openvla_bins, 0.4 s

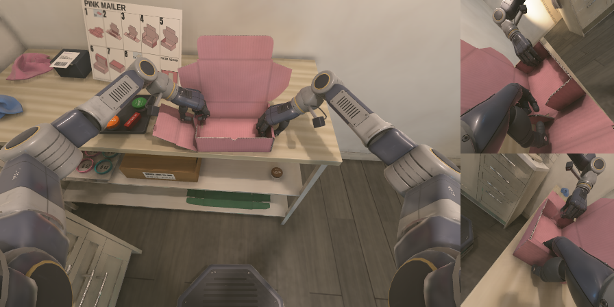R 146 -63 739, -3 56 83, -100 -7 0, 12, tips 15 46 123, 21 73 125, 4 74 125, -13 75 121, -28 74 109. L -114 -120 746, 8 46 89, -99 10 3, 14, tips 17 -19 107, 19 -54 108, 6 -43 74, -9 -40 66, -21 -39 60. Base. Head 0 55. Camera 595, 0 -57 -82

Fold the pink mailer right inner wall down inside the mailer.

128 128 128 128 128 128 21 128 128 128 128 128 128 128 128 128 128 128 128 129 127 128 128 128 128 128 128 128 1 129 112 123 130 139 120 128 128 126 128 128 126 128 128 126 128 128 128 128 128
